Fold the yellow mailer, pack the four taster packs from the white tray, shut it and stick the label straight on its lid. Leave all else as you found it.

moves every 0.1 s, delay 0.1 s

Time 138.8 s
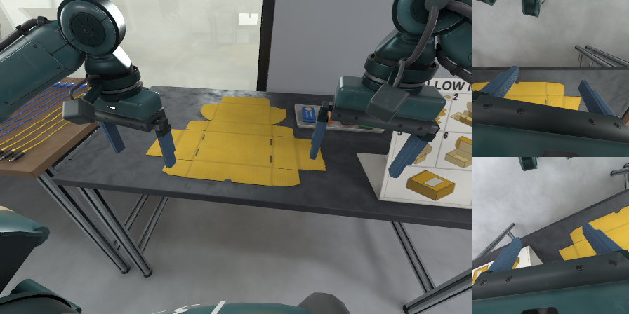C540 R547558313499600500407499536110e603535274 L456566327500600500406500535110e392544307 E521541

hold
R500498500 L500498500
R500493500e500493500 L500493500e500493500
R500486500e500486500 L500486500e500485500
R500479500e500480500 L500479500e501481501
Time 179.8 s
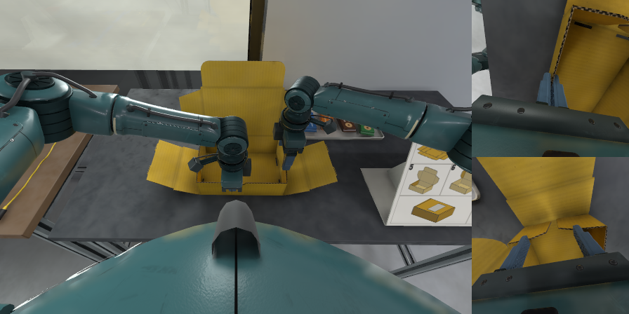C551 R536621348500600503499503400079e595556301 L498629325500600505501495600002e429548312 E500552

L500510500498500500518
hold
L500509500
hold
hold
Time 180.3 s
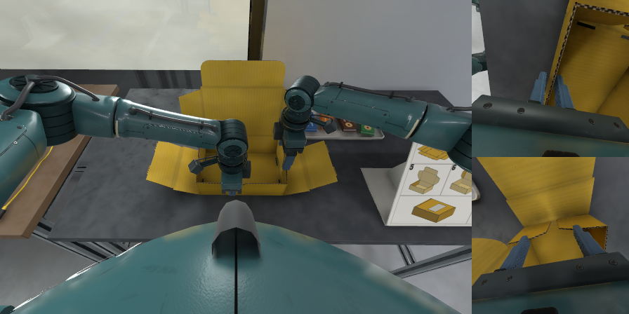C551 R536621347500600503499503400079e595556301 L498631324500600504501496600020e429549312 E500552

hold
L500490501
L499468501
L493455503500495500510e488472501
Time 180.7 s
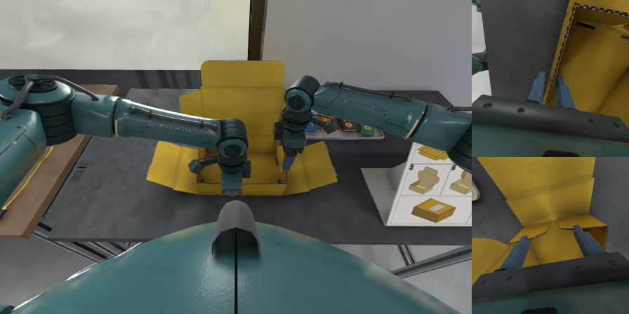C551 R536621348500600503499503400079e595556301 L498628324500600504501496600020e428546312 E500552

Re497500502 L481456508500484500500
L469470512499474499500
L459484516499470499500
L454494518499469499500
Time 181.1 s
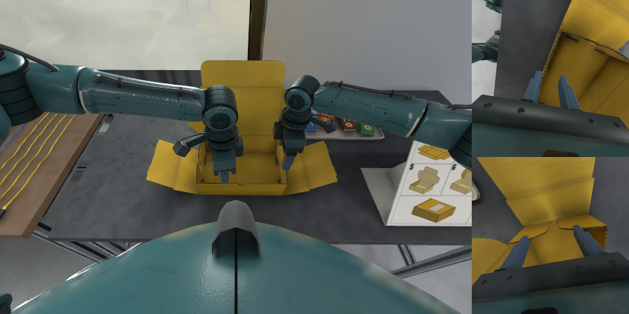C551 R536621348500600503499503400079e595555301 L489611328500600504476496597030e416538310 E500552

L452496519499469500500
L452497519499469500500
L452497519499469500500e470495483
L451498517499468499500
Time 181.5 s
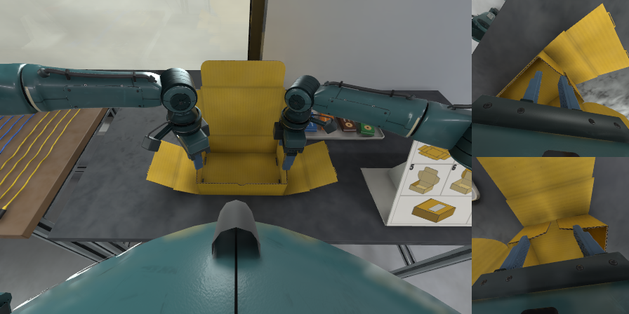C551 R536621348500600503499503400079e595555301 L469609335499600502436498577030e402537303 E500552

L451498513499469499500
L450500506499469500500
L449501500499469500500
L450502495499469500500e471497472
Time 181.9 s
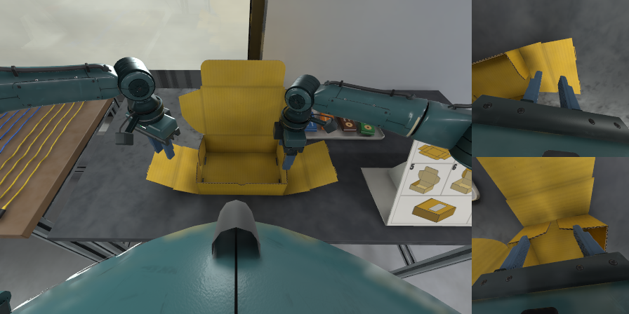C551 R536620347500600503499503400079e595555301 L448608339500600501409499541030e389536293 E500552

L449502492499469500500
L460502493500475500500
L478502497500486500500
hold
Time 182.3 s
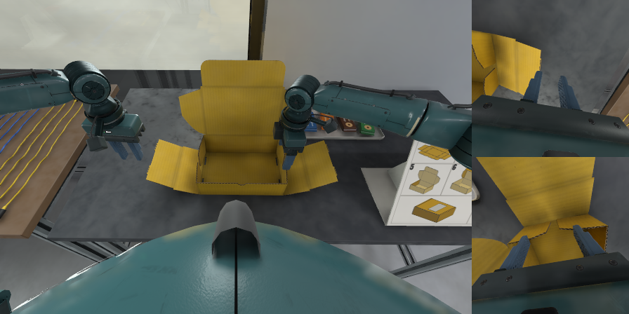C551 R536620348500600503499503400079e596555301 L430609336500600501400500502030e380536282 E500552

hold
hold
hold
hold
L501501502
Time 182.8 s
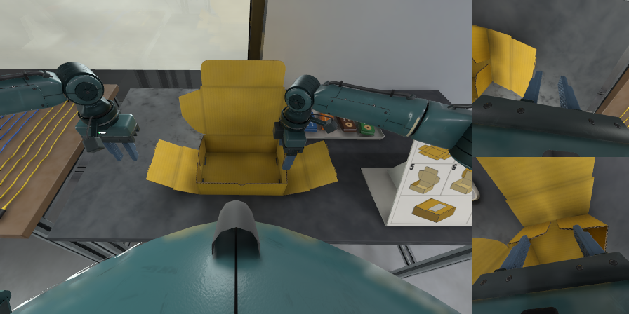C551 R536620348500600503499503400079e595555301 L429609336500600500400500501030e380536282 E500552

L501501503
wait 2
L500501501
L500502502
L500510510
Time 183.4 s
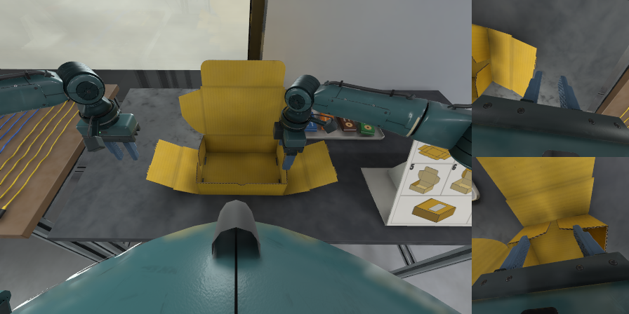C551 R536620348500600503499503400079e595555301 L429609336500600500400500501030e380536283 E500552

L501520520
L502526525
L502527525
L502529517
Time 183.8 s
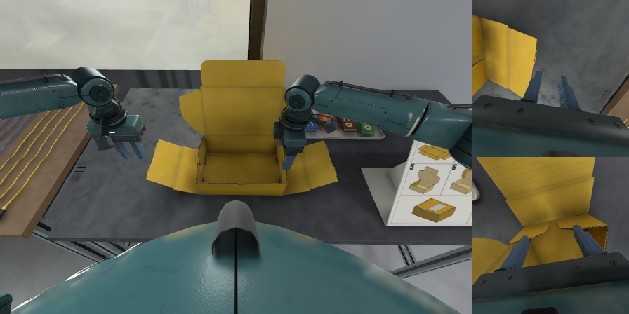C551 R536620347500600502499502400079e595555301 L430617344500600500400500501030e386540289 E500552

L503531508
L506516502
L510495501500500500506e503496503
L515478501500500497500e500489501
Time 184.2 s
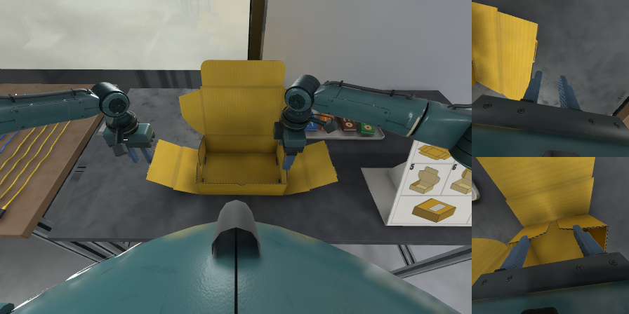C551 R536620347500600502499502400079e595555301 L432625346500600500400500501031e389543292 E500552

L520474501500500494513e498489499
L523477501500500491500e498494499
L526480501500501489515e498496499
L528486500499500487500
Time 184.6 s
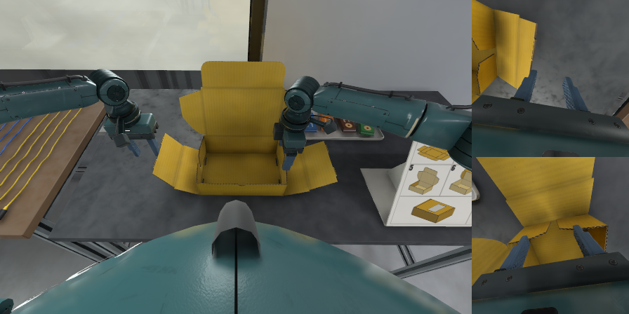C551 R536621348500600502499502400079e595555301 L439615347509600500400509501052e388540292 E500552

R500510499497499500495 L530491500499500486515
L531496500500500485500
R500509498498500500493 L532499500500500485517
R501509497498500500500 L531504501499500486500
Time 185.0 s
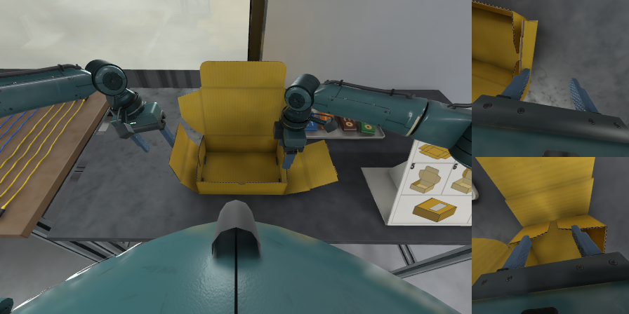C551 R536620347500600502499502400070e595555301 L451611346529596500404529502076e388542291 E500552

R501508497 L529507501499500488500
L526508500500500492500
L523507500
L523508500e512501510
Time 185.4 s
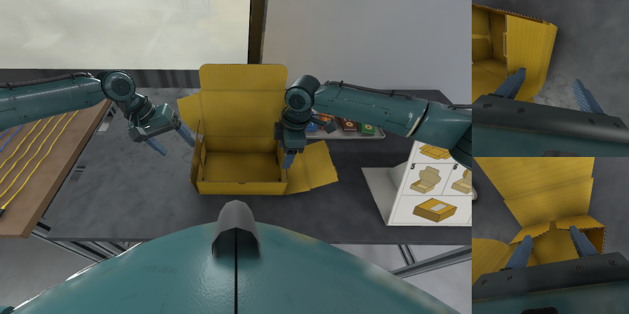C551 R536620347500600501499501400068e595555301 L463613346543590500410543501085e391546293 E500552

L522511500
L521514500
L519516500500500500489
L517516501
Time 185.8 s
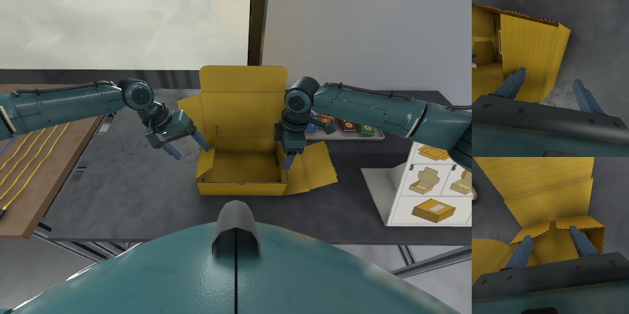C551 R536621347500600501499501400068e595555301 L472618346543590500410543501084e396549297 E500552

L514516501500501500483
L511513501500500501500
L509511500501500504494
L507512501505498509500
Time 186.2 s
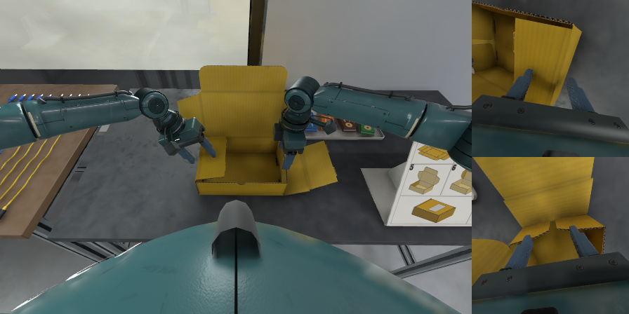C551 R536621347500600501499501400068e595555301 L477623346542591500409542501060e401551300 E500552

L504515502511496513500
L501515504516495515500
L499515504518495515490
L498514504518496514500
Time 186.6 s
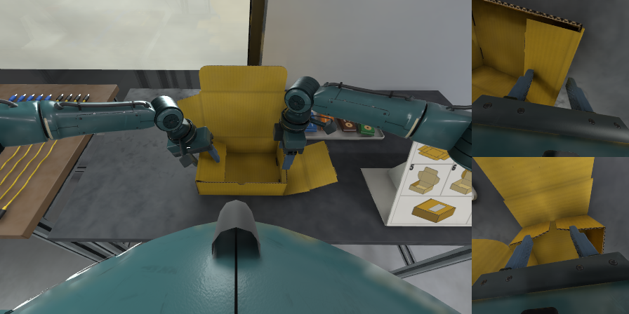C551 R536621347500600501499501400068e595555301 L479629346525595517403525502056e405549303 E500552

L495514504517496514490
L494511504516497513500
L495509505515498511488e512506505
L494506504514499508500e506505502
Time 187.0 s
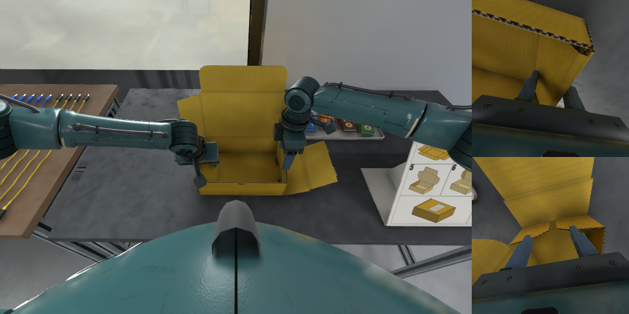C551 R536621347500600501499501400068e595555301 L478633348507591541400507502037e410552305 E500552

L494503504512500505490
L493501502507500503488
L492501502502500502490
L492502502500500502490
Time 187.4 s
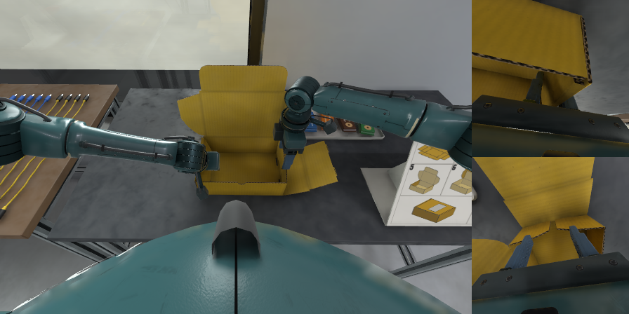C551 R536621347500600501499501400068e595555301 L476633348503584554400502502022e409553304 E500552

L493502502499499502490
L494502502499499503491
L495503501499499503493
L497503501499500502495
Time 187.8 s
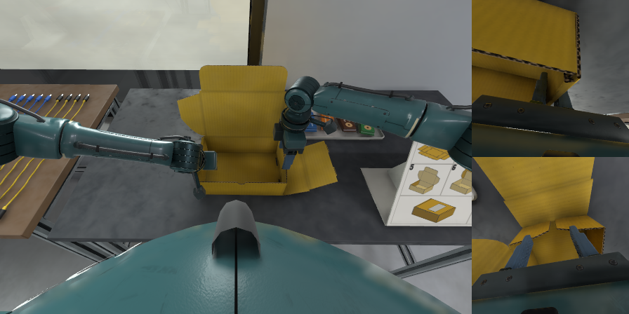C551 R536621347500600501499501400068e595555301 L474633348502584553400502502010e408552304 E500552

L497503501499500502495
hold
R500508498 L498503501499500501509
L499506501
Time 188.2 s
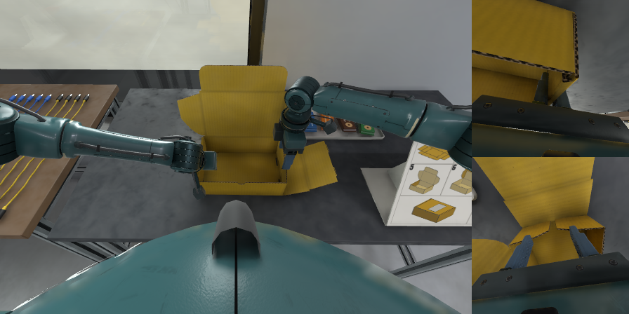C551 R536621347500600501499501400068e595555301 L474633348502584553400501502009e408552304 E500552

L500510501
L500514501
L500518501
L500520501
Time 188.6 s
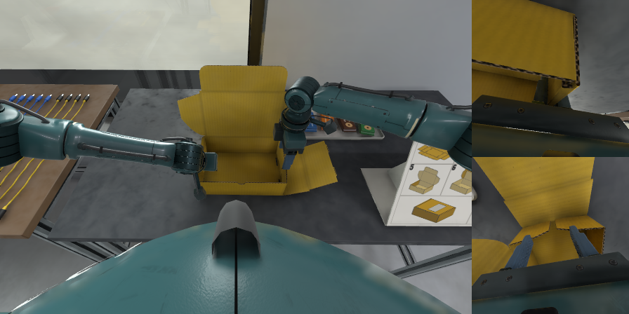C551 R536621347500600501499501400068e595555301 L474635349501584553400500502010e409554304 E500552

L500519501
L500519501
hold
hold
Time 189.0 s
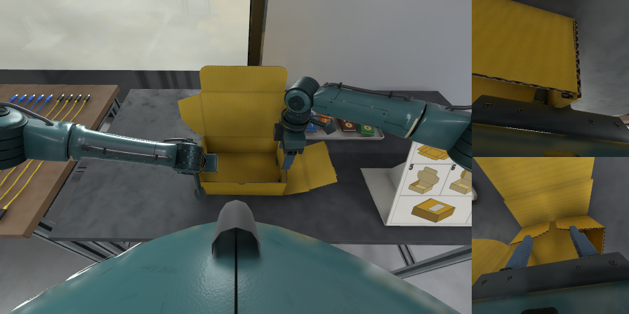C551 R536621347500600501499501400067e595556302 L474637349501586551400500502010e410555305 E500552

hold
R505491497499504500500 L500512502502499500490e503505500
R510475495499509500462 L500508502
R517471496499517500500 L500507501
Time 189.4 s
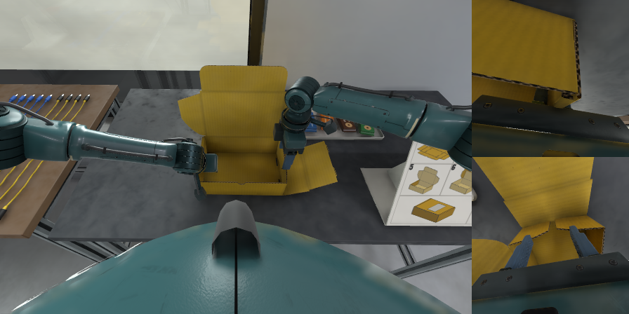C551 R538619346500600501495501400068e598553300 L474637348501586551400500502009e410554304 E500552

R521481495499525500500
R526491494499529500500
R528496493500530501500
R528498493500530500500
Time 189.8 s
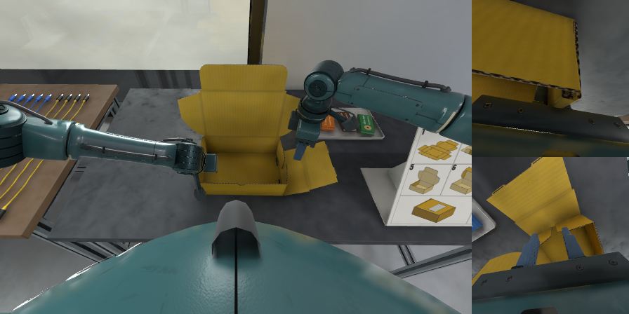C551 R547611343500600500461500408033e606551295 L474637348501586551400500502009e410554304 E500552

R527498493500529500500
R527499493499529500500
R528499493499530500500e518495483
R528499493500530500500e517494483
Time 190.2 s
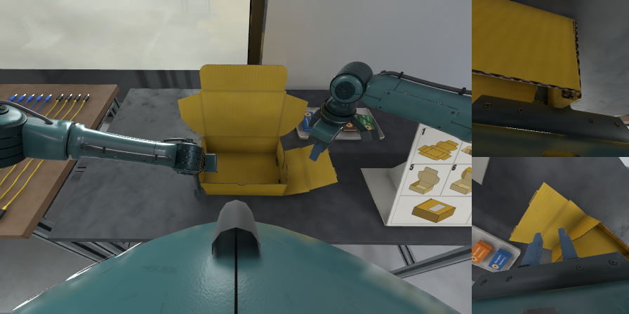C551 R558610340500600500426500433029e614551287 L474637348501586551400500502009e410554304 E500552

R528499494500530500500
R528499494500529500500
R528499493499529500500
R528499493499530500500
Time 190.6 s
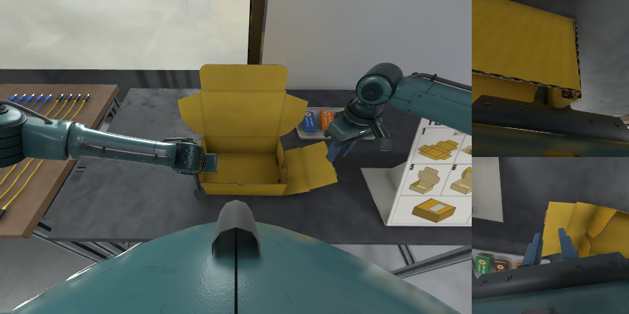C551 R570609337500600500405500470029e620549280 L474637348501586551400500502009e410554304 E500552

R526499494500528500500
R516499496500517500500
hold
hold
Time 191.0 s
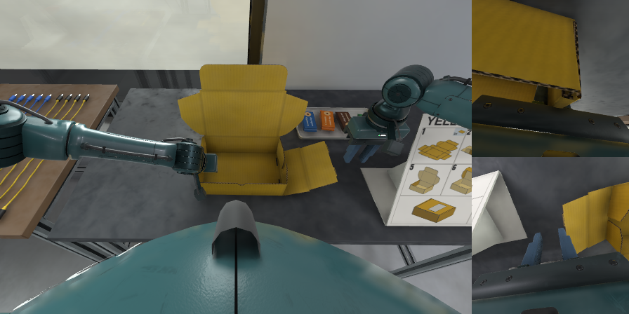C551 R578608334500600500400500502029e624548275 L474637348501586551400500502009e409554304 E500552

R500501501500500500500
hold
R501503503
R501510510
R501519518
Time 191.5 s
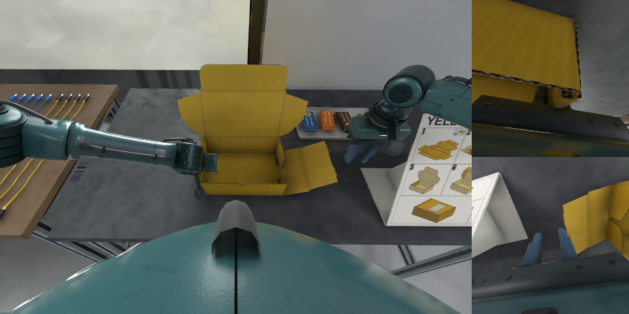C551 R579609335500600500400500502029e623549275 L474637348501586551400500502009e410554304 E500552

R500523523
R500524522
R500529514e490508511
R498530506
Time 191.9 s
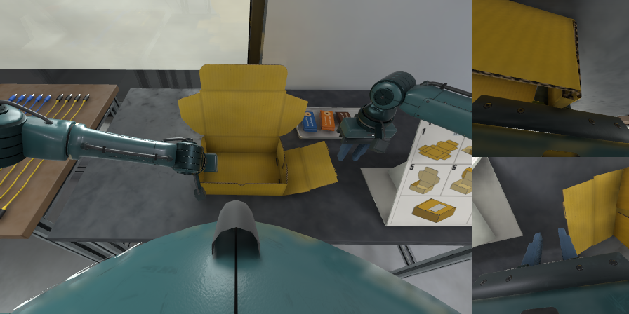C551 R579619343500600500400500502029e618553281 L474637348501586551400500502009e410554304 E500552

R494513502
R489493501500500500506
R484478501500500503500
R480475501500500506517
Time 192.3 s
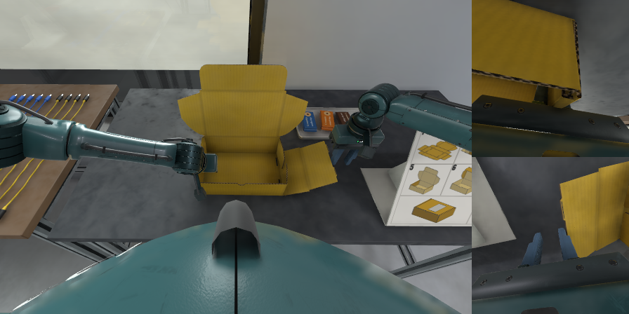C551 R576621344500600500400500502035e617553283 L474637348501586551400500502009e410554304 E500552

R477478500500500509500 L500506502
R474483500500500512516
R472489501500500514500
R470492501500500514516
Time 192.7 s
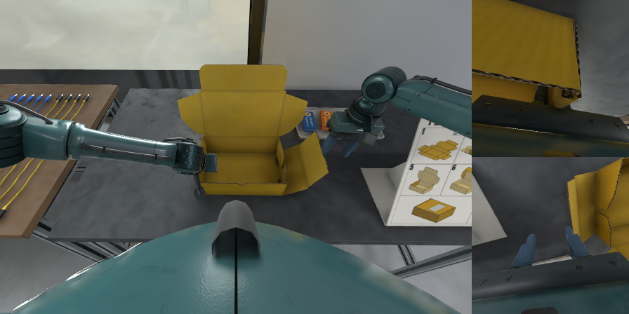C551 R567612344486599500401486502060e617552283 L474637348501586551400500502009e410554304 E500552

R469497501500500514500
R470500501500500514516
R472505501500500514500
R473508501500500512500
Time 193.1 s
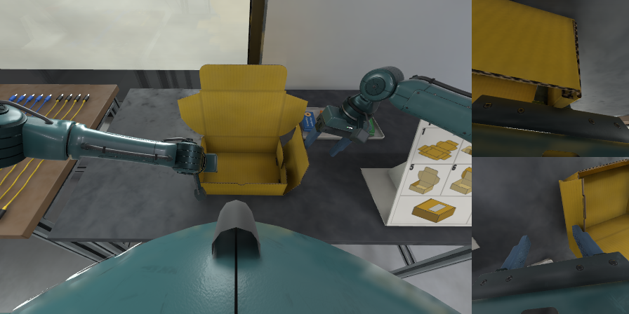C551 R554611344466594501406466502084e616556283 L474637348501586551400500502009e410554304 E500552

R475508501500500508500e494506505
R476507501
R478508501
R478511501
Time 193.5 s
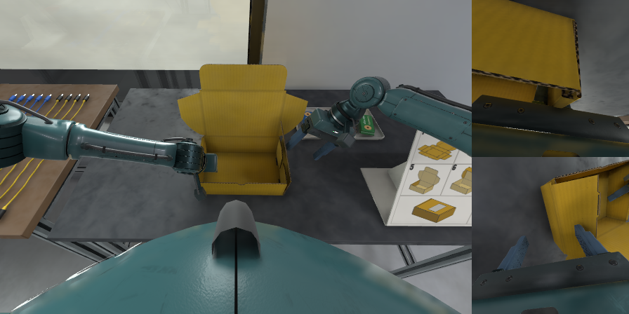C551 R544614344457590501410457502084e613558285 L474636348501586551400500502009e410554304 E500552

R480514501
R481516501500500500490
R483516501
R485515501500499501480
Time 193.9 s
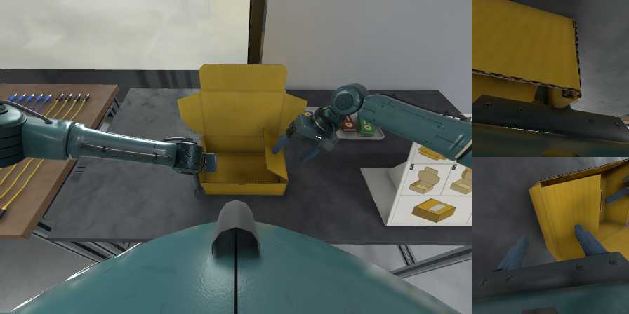C551 R536619345457590501410457502079e608562289 L474636348501586551400500502009e410554304 E500552

R489514501500499499500
R492512501501500495494
R493512501506503490500 L500506501503500500500
R496514502512505487500
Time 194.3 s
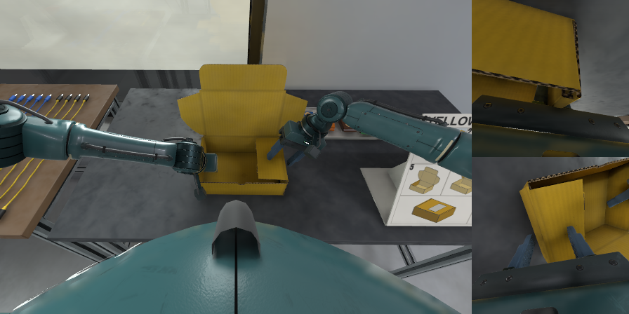C551 R531624345461592502408461501060e605563291 L474636348501586551400500502009e410554304 E500552

R499516503515505486500
R501516504516504485490
R503515504517504485500
R505513503516503486490
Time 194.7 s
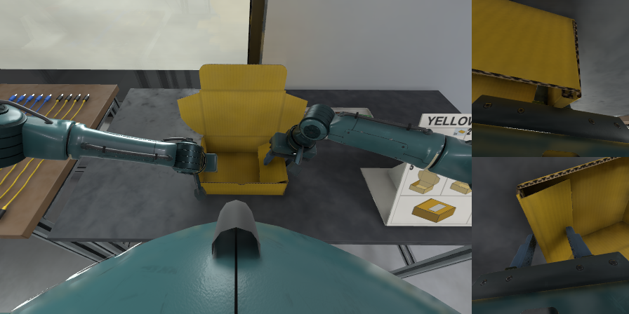C551 R531630346481595525402480501050e603565292 L474637348501586551400500502009e410554304 E500552

R505510503516502487500
R506508503515501488488e495505501
R507505503513501492500
R507503503510500495490
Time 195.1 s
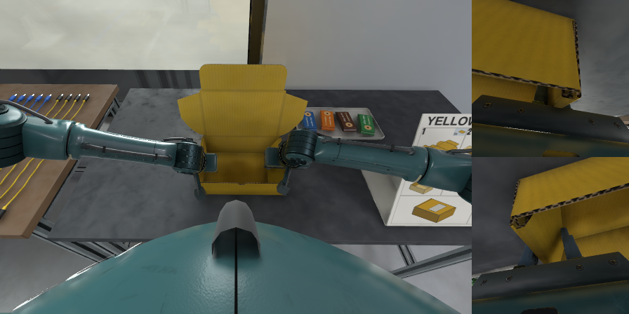C551 R533633347498589546400497502030e601567292 L474637348501586551400500502009e410554304 E500552

R508502502506500497488
R508501502502500498490 L500506501503500500521
R507501502500501498490
R506501501500501498491
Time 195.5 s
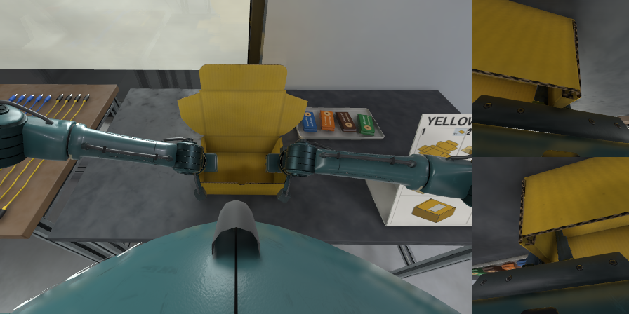C551 R535633347499585553400498502016e603568290 L474637348501586551400500502013e410554304 E500552

R504502501500500498492
R503502501499500498494
R502502501499500499495
hold
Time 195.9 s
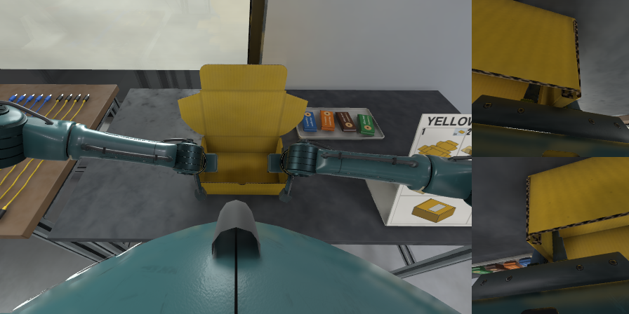C551 R536633347501584554400500502009e603568290 L475636349501585552400501502030e410554304 E500552

hold
L499508500501500501500
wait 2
R501505501499500500509 L499493500
R501509501 L499478500
R501514501 L500464502e493480501
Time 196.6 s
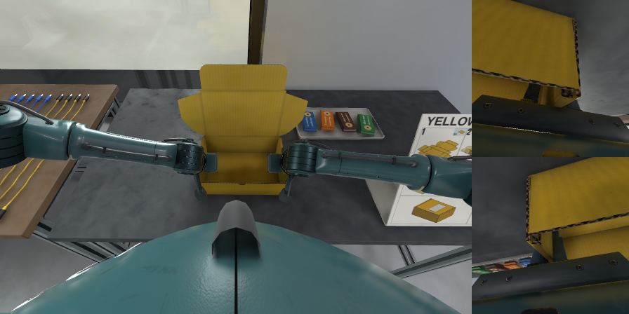C551 R536633347501585553400500502009e603568290 L474634348501586552400500502030e409552304 E500552

R501517500 L500462501e493477501
R501518500 L500462501e493478500
R501520499500500500520 L500467501e493481499
R501519500 L500480502e497487500
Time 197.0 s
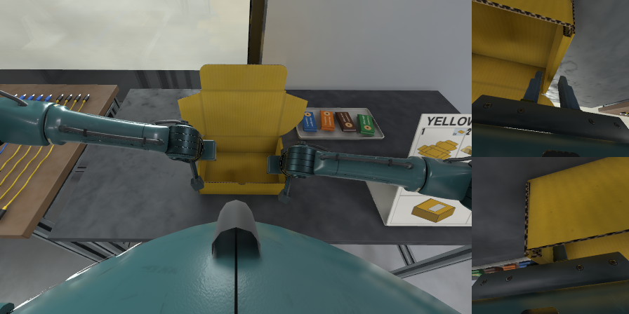C551 R535636348501585553400499502014e602569291 L474618349501585553400500502030e406543305 E500552

L501493502
hold
hold
hold
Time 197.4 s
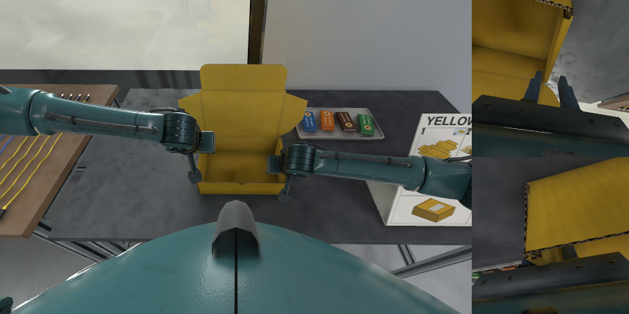C551 R535636348500586551400499502030e602569291 L474615349501585553400500502030e406542305 E500552

R502495501 L482493489493500501500
R502473501e506487502 L463486476487500502500
R500451503e508478505 L452481468484499502500
R500444499502499501528 L451482465483499502500
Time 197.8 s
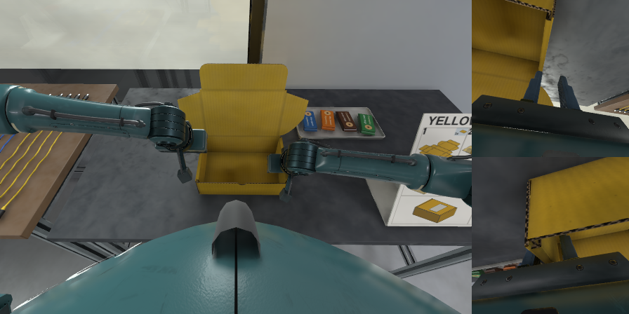C551 R536629347501586552400500502030e604564291 L465611342499590543400498502030e395536297 E500552

R503450493496495511500 L452484466483499502500
R505456487491493521500 L453485467483499501500
R507465482484500523500 L452484465483499500500
R507475480478510518500 L452484464484500499500e471492456
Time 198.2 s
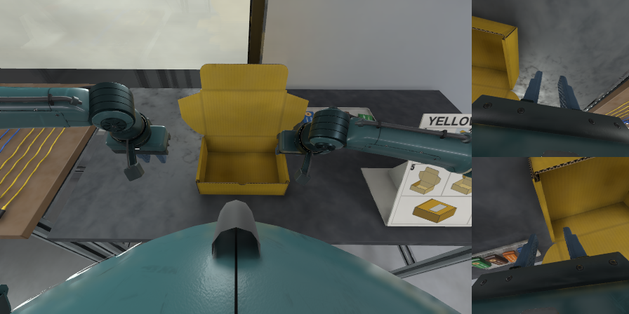C551 R537609343482588545402481497056e615555284 L445604328497598521400497501030e380532282 E500552

R508483482475518511500 L453484465485500498500
R509487484476523504500e497488507 L457485468486499497500
R510488485479527496500 L473490478491499498500
R511489487483528489500 L489497491
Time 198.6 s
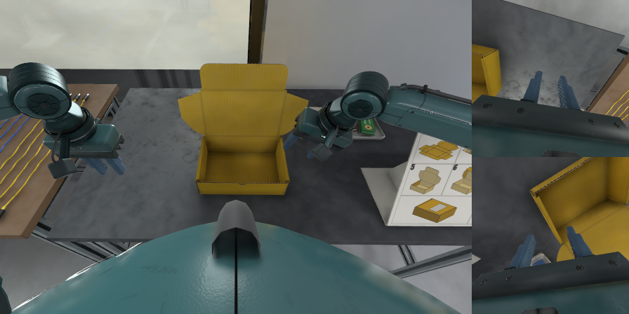C551 R541602336478596520409473532058e615550285 L427597315500600502400500500030e371531264 E500552

R513491489490528483500 L498501498498500500500
R514492492496526480500
R509494495499516486500
R503498498500506494500
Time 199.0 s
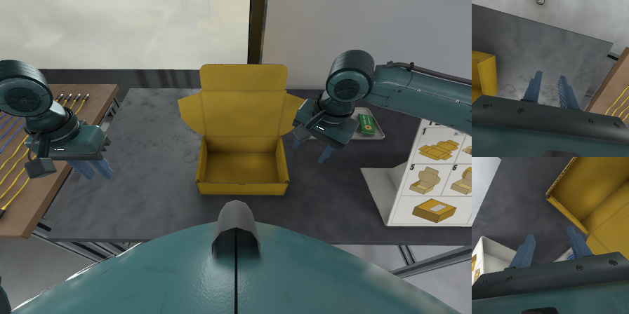C551 R546598331507599511425498566058e609547292 L426597314500600500400500500030e371531264 E500552

hold
hold
hold
hold
hold
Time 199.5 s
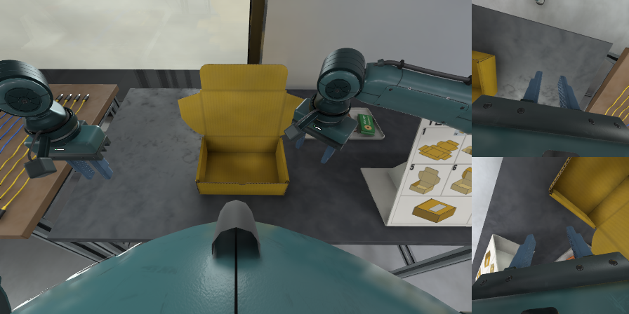C551 R546597331510599511426500567058e609547293 L426597314500600500400500500030e370531264 E500552

L499500499
hold
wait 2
B499499502
B499495508
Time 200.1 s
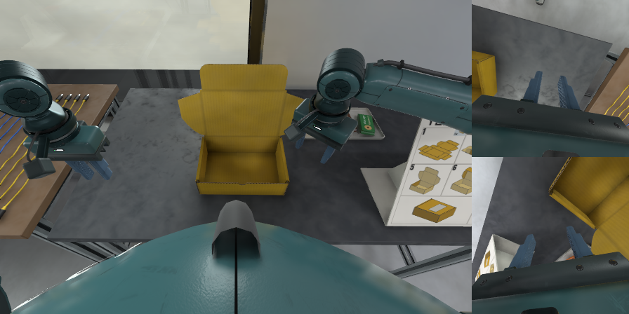C551 R546598331510599511426500567058e609547293 L425597314500600500400500500030e370531263 E500552

R500500499 B498490518
B498484527
B497479536
R500500500 B497475545
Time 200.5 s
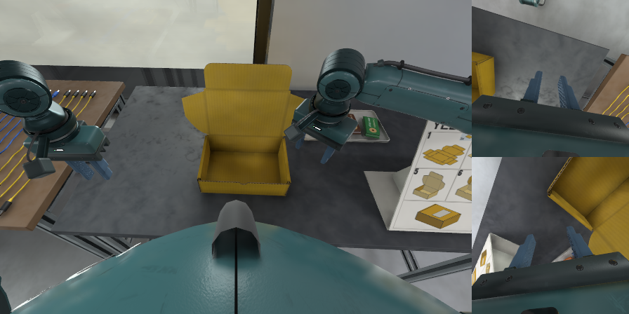C551 R546597331510599511426500567058e609547294 L425597314500600500400500500030e371531262 E500552

B497471552
B496467558
B496465562
B496463566
